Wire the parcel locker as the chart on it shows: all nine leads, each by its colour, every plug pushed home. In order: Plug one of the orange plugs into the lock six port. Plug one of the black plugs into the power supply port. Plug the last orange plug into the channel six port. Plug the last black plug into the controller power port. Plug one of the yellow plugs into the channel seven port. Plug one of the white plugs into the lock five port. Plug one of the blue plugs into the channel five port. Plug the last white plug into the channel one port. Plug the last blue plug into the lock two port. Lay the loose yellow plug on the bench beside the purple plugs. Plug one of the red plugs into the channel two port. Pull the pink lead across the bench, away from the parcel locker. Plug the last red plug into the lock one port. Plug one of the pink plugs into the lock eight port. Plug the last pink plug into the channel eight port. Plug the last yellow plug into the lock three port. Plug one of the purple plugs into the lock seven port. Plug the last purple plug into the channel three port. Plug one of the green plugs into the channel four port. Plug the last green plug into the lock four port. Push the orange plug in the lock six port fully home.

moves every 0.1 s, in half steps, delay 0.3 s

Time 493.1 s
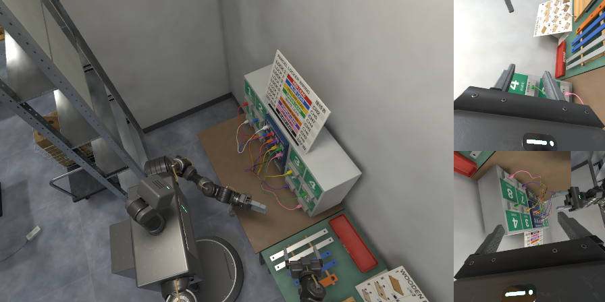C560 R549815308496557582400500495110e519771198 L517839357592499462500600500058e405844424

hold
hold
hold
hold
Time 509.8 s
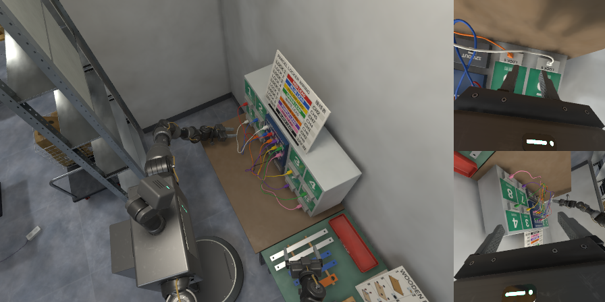C560 R549815308496557582400500495110e518771198 L476889505583548529467500594042e387806459

L461482473498504501504
L465484478498504501500
L467484481
L474488483500504500500
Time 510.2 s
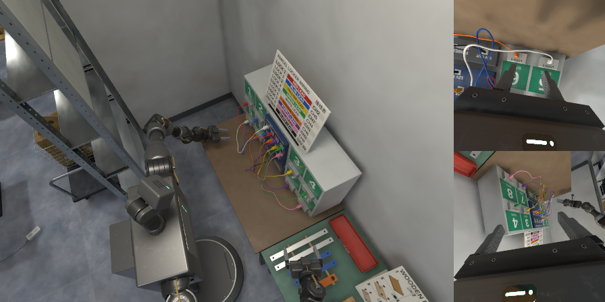C560 R549815308496557582400500495110e518771198 L466884499583549526470499596053e380797462

L480490486500504500503
L486492491
L489496494
hold
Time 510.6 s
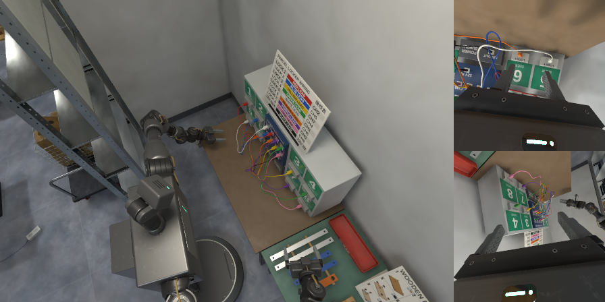C560 R549815308496557582400500495110e518771198 L461882495583550524472500596057e378791463

hold
hold
hold
hold
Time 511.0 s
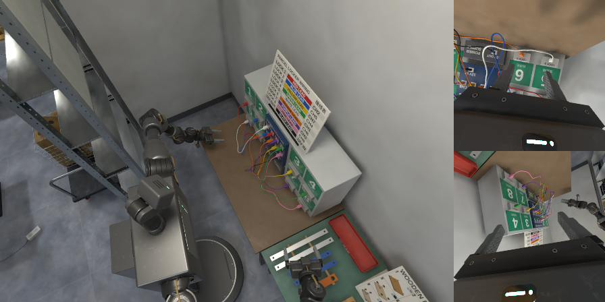C560 R549815308496557582400500495110e518771198 L458881493584550523474500596060e377789464

hold
hold
hold
hold
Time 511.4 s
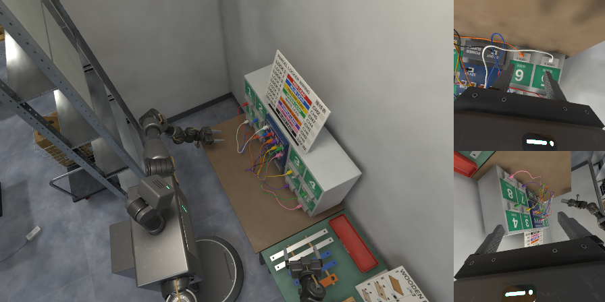C560 R549815308496557582400500495110e518771198 L458881493584550523474500596060e377789464

hold
hold
hold
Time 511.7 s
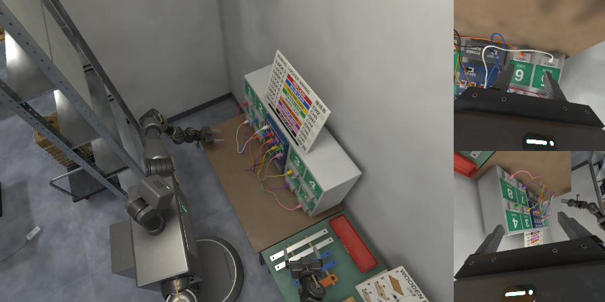C560 R549815308496557582400500495110e518771198 L458881493584550523474500596060e377789464

hold
hold
hold
hold
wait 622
done
